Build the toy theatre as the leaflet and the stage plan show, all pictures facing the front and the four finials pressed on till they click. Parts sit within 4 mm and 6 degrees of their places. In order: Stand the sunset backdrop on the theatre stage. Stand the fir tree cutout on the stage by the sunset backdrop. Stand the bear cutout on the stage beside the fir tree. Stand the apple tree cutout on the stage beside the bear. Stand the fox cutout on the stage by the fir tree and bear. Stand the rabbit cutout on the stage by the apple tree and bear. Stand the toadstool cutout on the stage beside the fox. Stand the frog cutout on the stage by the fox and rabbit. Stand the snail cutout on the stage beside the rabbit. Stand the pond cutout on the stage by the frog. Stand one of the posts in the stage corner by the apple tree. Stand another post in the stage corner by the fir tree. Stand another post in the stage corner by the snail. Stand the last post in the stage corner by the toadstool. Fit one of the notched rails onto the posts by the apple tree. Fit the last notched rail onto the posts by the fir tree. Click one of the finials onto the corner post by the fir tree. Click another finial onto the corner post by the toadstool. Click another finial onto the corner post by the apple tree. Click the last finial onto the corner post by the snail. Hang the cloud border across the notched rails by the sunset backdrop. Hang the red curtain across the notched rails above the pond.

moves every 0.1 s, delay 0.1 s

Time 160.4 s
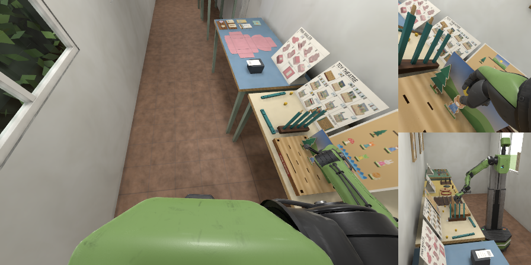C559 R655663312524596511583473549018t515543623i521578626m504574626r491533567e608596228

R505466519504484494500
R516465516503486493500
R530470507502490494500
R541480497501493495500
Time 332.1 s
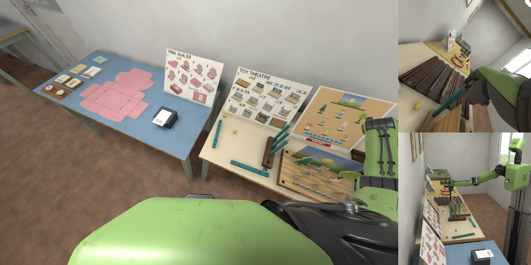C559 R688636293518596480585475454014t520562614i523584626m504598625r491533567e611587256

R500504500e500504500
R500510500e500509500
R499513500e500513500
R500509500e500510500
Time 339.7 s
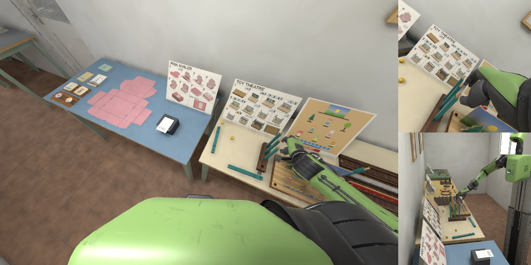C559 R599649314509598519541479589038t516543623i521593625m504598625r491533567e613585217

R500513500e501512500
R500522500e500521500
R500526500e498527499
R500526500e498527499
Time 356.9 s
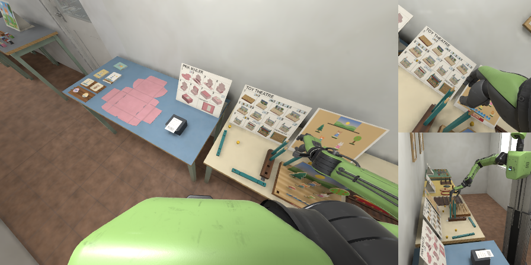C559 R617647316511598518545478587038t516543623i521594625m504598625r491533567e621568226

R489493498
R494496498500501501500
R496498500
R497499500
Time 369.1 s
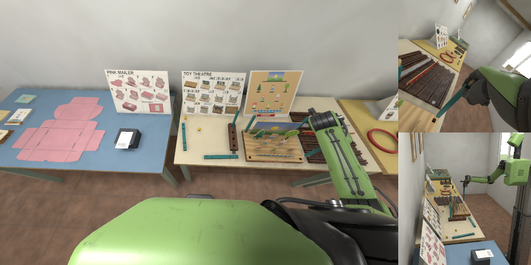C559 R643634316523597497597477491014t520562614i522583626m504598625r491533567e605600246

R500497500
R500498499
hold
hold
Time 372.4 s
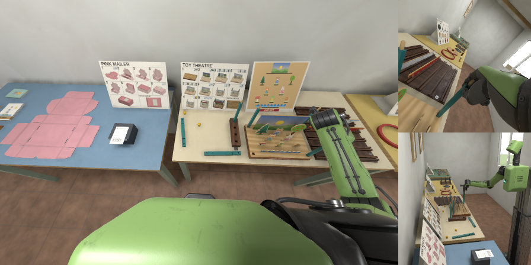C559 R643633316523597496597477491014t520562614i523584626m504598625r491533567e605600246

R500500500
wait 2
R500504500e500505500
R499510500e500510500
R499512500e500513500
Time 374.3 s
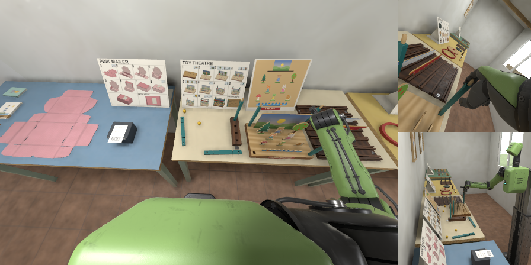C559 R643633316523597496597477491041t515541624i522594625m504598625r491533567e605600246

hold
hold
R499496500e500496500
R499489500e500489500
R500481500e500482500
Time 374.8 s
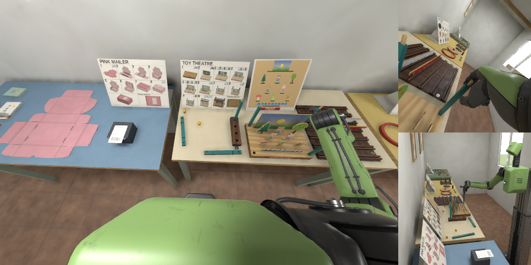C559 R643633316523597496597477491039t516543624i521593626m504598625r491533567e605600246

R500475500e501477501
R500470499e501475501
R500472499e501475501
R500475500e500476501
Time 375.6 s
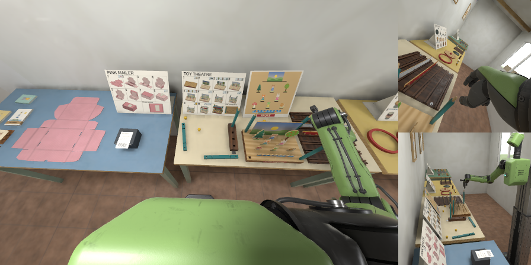C559 R643631316523597496597476491039t516543624i521593626m504598625r491533567e605600246

R500480499e499478499
R500486500e499482499
hold
hold
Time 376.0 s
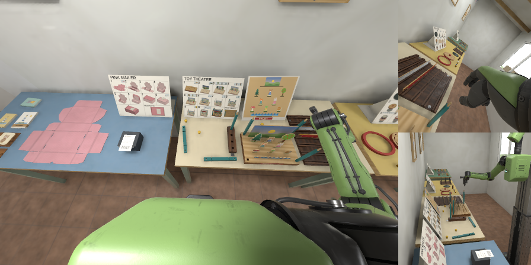C559 R643633316523597496597477491039t516543624i521593626m504598625r491533567e605600246

hold
hold
hold
hold
B500500507
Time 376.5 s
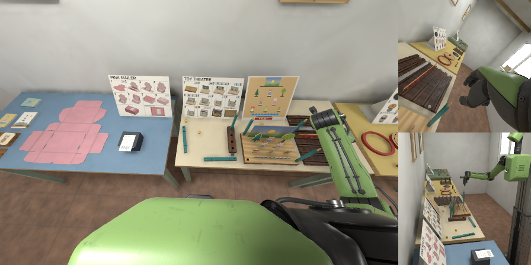C559 R643633316523597496597477491039t516543624i521593626m504598625r491533567e605600246

B500500520
B500500536
R498499501 B500500549
R498499502 B500500560
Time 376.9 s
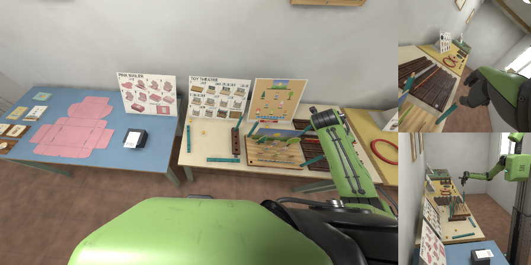C559 R643633316523597496597477491039t516543624i521593626m504598625r491533567e605600245

B500500569
B500500575
R499500500 B500500577
B500500576
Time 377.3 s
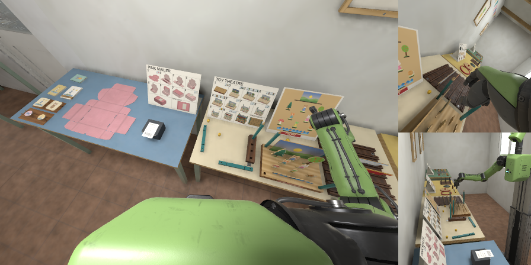C559 R643633316523597496597477491039t516543624i521593626m504598625r491533567e605600243

B500500573
B500500567
B500500557
B500500547
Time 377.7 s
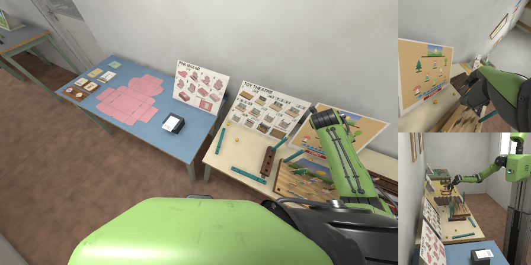C559 R643633316523597496597477491039t516543624i521593626m504598625r491533567e605600244

B500500533
R501500499 B500500518
hold
R501500498
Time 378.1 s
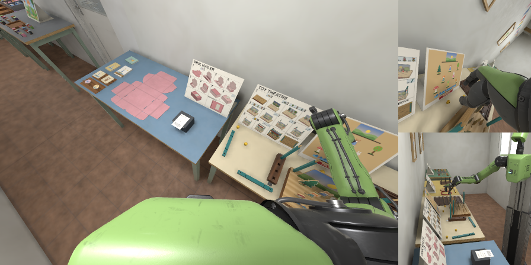C559 R643633316523597496597477491039t516543624i521593626m504598625r491533567e605600246

hold
hold
hold
R500503501501496499500
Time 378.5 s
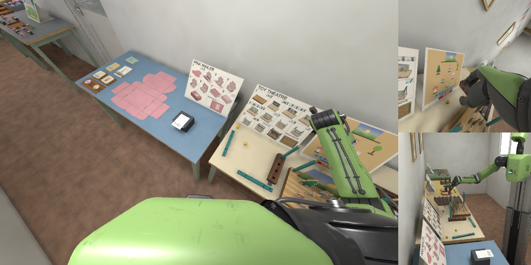C559 R643633316523597496597477491039t516543624i521593626m504598625r491533567e605600246

R500506502502492497500
R500509502503488496500
R499510502504485496500
R497512502503483496500
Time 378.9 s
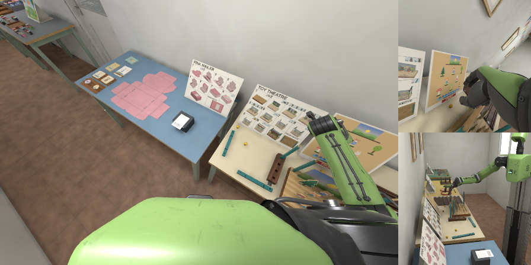C559 R643636316527596502596473502039t516543624i521593626m504598625r491533567e606599242

R496511502503482497500
R494511502503482498500
R493510502502482499500
R491510501501482499500
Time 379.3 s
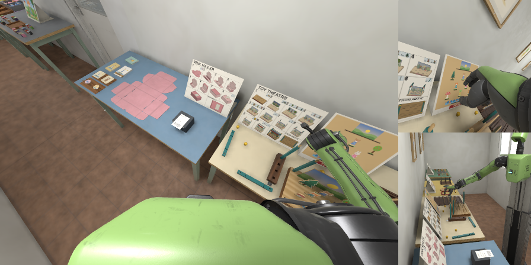C559 R642640317529595513591468525039t516543624i521593626m504598625r491533567e610594232

R490510500501482500500
R489510499500482501500
R488510499499482501500
R487510499499482502500
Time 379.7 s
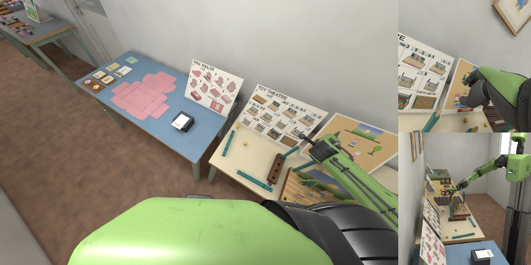C559 R638644317525595520582468548039t516543624i521593626m504598625r491533567e614586226

R487509498498482503500
R486509497498483503500
R486508497497484504500
R487507497497486504500
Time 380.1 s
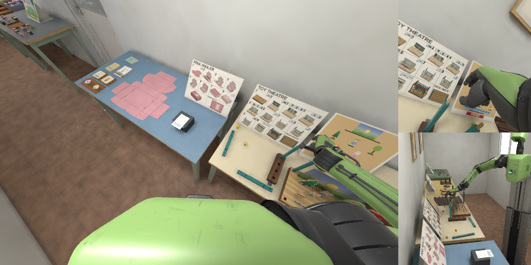C559 R632648317516596523568473568039t516543624i521593626m504598625r491533567e618576224

R490505497497488503500
R493503498498492503500
R495502499499495502500
R497501500499497501500
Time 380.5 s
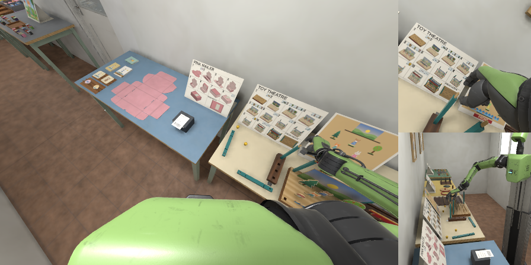C559 R628650316508597522558478578039t516543624i521593626m504598625r491533567e621568226

R498501500500498501500
hold
R499500500500499500500
hold
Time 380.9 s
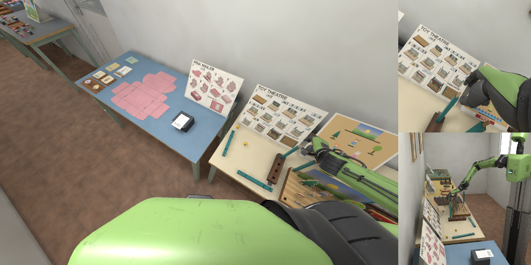C559 R628650316506597522556478580039t516543624i521593626m504598625r491533567e621567226

hold
R498497501
R496495502
hold
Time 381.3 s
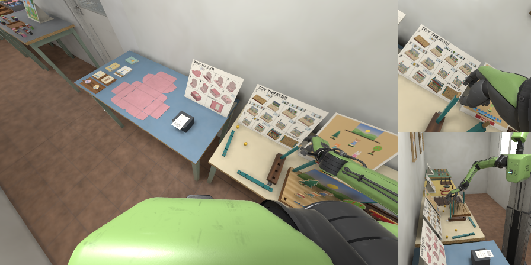C559 R627650316507597522556478580039t516543624i521593626m504598625r491533567e621567227

hold
hold
R500502500e500501501
R499508500e500508501
R499517500e500518499
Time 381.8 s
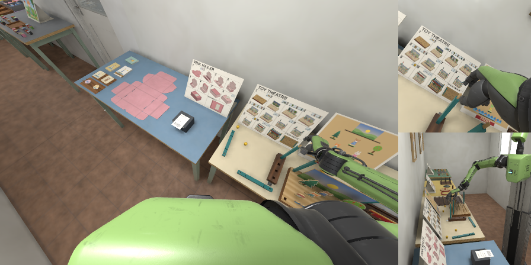C559 R627649317507597522556478580039t516543624i521593626m504598625r491533567e621566227

R500524500e498528496
R500527500e497533494
R500526501e498531496
R500521501e501519502
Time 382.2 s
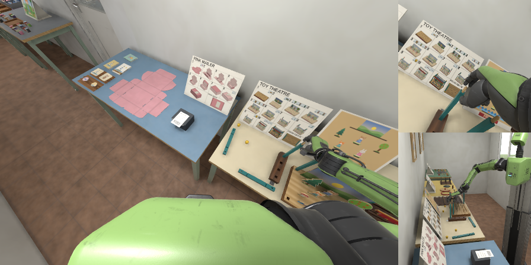C559 R627650316507597522556478580039t516543624i521593626m504598625r491533567e621568226

R500513501e504505507
hold
hold
hold
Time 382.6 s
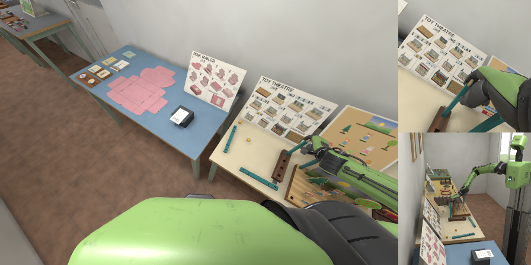C559 R627649317507597522556478580039t516543624i521593626m504598625r491533567e621565227

hold
hold
Rt504517491i500489500
Rt504517492i500486501
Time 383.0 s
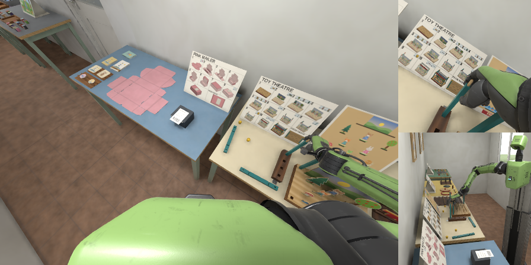C559 R627649317507597522556478580039t516543624i521593626m504598625r491533567e622565227

Rt503515491i500486500
Rt501507496i500488499
Rt501507495i499486498
Rt502510493
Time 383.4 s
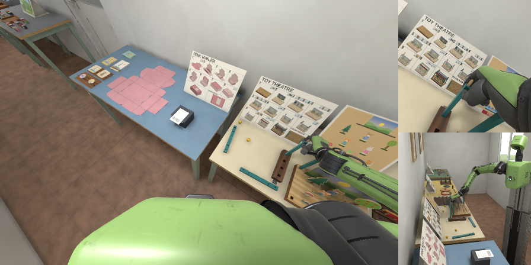C559 R627649317507597522556478580018t519557616i522581626m504598625r491533567e622565227

Rt503512492i499487498
Rt503514491
Rt504516489
Rt504517488
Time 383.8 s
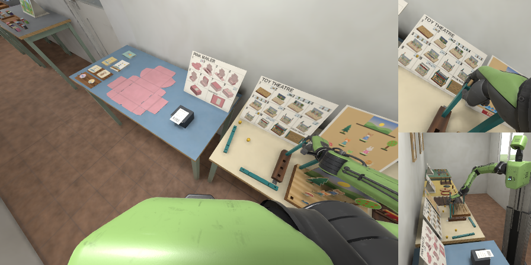C559 R627649317507597522556478580016t519559615i521581626m504598625r491533567e621566227

hold
hold
R499498500e500497500
R499491500e500491500
R500482500e500482501
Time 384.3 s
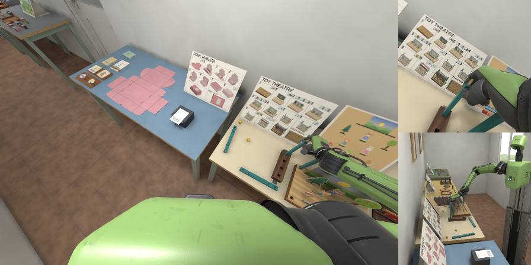C559 R627649317507597522556478580015t519560615i522582626m504598625r491533567e621565227

R500475499e502472504
R499472499e503466507
R499472499e503466507
R500475500e501474502
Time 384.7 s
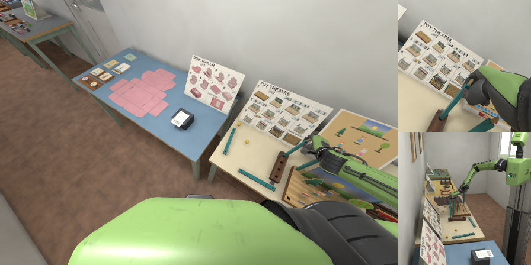C559 R627648317507598521556479580015t519560615i522582626m504598625r491533567e622563229

R500482499e497489492
R500491499e497499491
R500497499e498502496
hold
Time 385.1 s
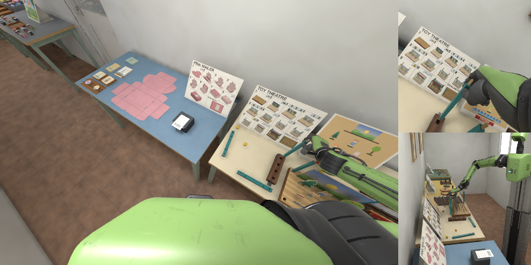C559 R627649316507597521556479580015t519560615i522582626m504598625r491533567e622565227

hold
hold
hold
R499496500e500496501
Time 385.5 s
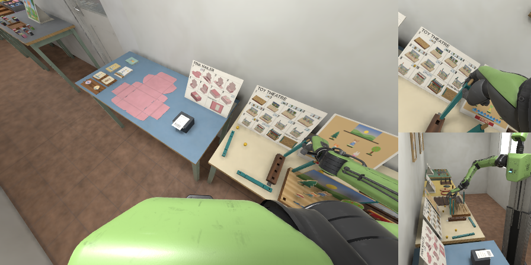C559 R627649316507597522556478580015t519560615i522582626m504598625r491533567e621566227

R499490500e500490501
R500486500e500486500
R500489500e500489499
Re500496499
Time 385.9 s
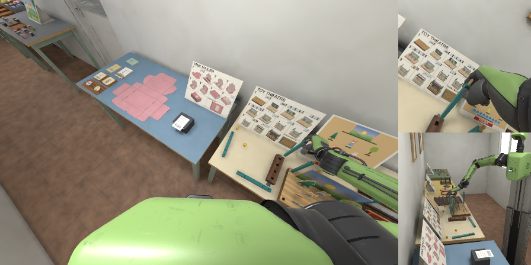C559 R626649317507597522556478580015t519560615i522582626m504598625r491533567e621565228

hold
R500500500
hold
hold
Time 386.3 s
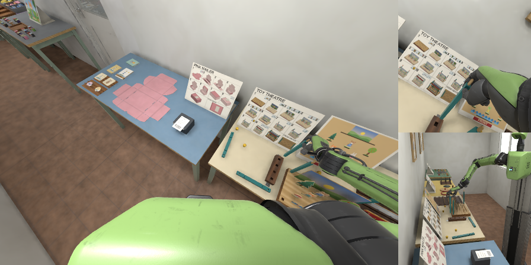C559 R627649317507597522556478580015t519560615i522582626m504598625r491533567e621566227

R489501498499497500500
R477504496499493500500
R463506494498490500500
R455506492498487500500
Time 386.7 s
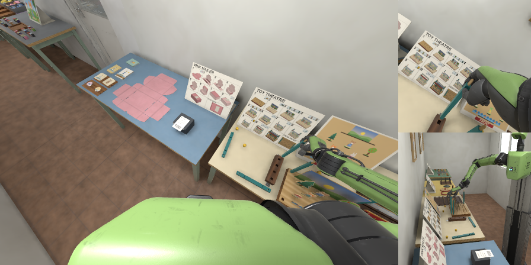C559 R622650316506598521552479583015t519560615i522582626m504598625r491533567e621567226

R450504491498486500500
R449503490499486501500
R450502489500486501500
R454501488500487500500
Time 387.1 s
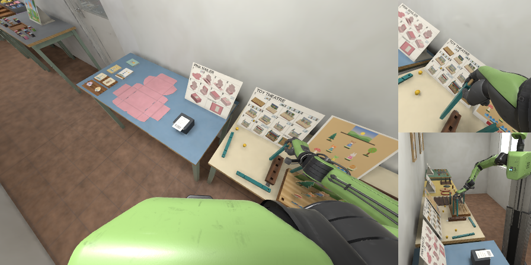C559 R603652312502598519536481592015t520561615i522582626m504598625r491533567e617576220

R462499489500489500500
R471498491501492501500
R480498494501494501500
R486499496500496501500
